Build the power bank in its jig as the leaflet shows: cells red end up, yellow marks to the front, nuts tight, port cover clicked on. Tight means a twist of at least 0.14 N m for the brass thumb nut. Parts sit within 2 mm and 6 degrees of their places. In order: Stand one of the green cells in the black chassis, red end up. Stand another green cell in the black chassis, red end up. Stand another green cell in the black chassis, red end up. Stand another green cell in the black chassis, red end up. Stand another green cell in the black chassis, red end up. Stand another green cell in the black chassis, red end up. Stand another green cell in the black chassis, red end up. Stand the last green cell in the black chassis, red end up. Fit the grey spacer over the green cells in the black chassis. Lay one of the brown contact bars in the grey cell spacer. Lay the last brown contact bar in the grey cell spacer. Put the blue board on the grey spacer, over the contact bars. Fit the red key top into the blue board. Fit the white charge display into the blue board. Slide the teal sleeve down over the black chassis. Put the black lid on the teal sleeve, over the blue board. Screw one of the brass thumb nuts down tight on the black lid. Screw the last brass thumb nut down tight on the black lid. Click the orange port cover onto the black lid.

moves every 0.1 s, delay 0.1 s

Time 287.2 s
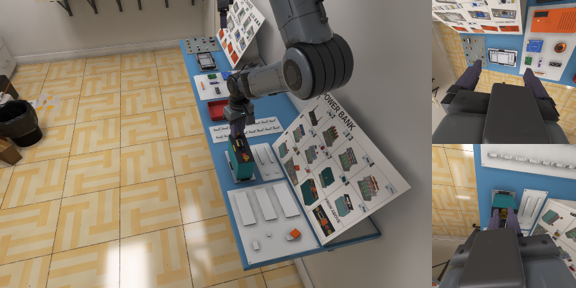C547 R518671422500600500597500523018e542562354 L508629572503593535504535407094e416576542

R500500500499550500500
R500500500499550500500
R500500500500551500500
R500500500500551500500
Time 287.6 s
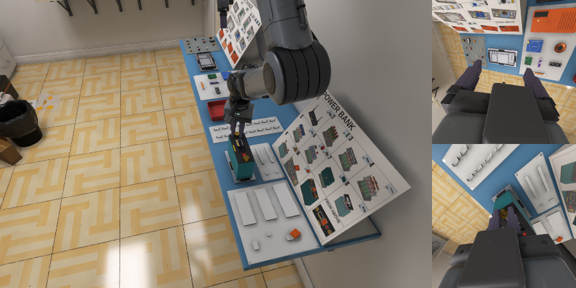C547 R519671422500600500586500448017e531563351 L508629572503593535504535407094e416576542

R500500500500551500500
R499500500500550500500e471500496
R499500500500551500500
R499500500500551500500
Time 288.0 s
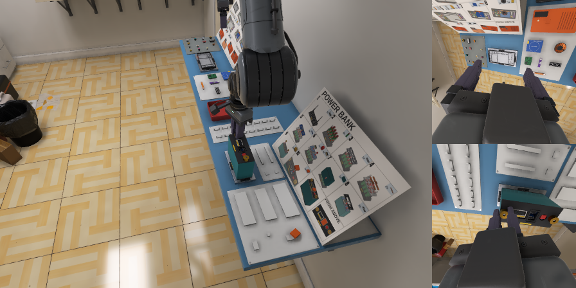C547 R519671422500600500534500406018e517563349 L508629572503593535504535407094e416576542

R500500500500551500500
R500500501501551500500e460501505
R499500501501551500500
R500500500500551500500
